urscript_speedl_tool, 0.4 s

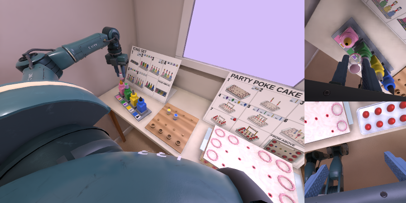R 451 240 -89, 0 100 0, 79 0 -62, 110. L -191 335 551, 1 100 -1, 98 -1 -20, 25. Base. Head 38 46. Camera 533, 0 72 69, 100 0 0

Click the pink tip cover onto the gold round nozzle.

speedl(in_tool([0.000, 0.000, 0.000, 0.00, 0.00, 0.00]), a=5) # right
rq_move(0) # right
speedl(in_tool([0.030, -0.049, 0.058, 0.00, 0.00, 0.00]), a=5) # left
rq_move(216) # left
set_base([0.000, 0.000, 0.000])
set_head([0.00, 0.00])
